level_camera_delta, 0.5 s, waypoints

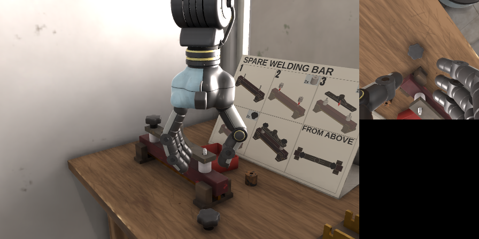R 38 280 580, 0 100 0, -99 0 16, 52, tips 0 -39 176, 30 36 178, 0 37 178, -30 36 178. Camera 426, -1 33 94, 100 3 0

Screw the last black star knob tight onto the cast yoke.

R510530475500462500501t500500500i500500500r500500500
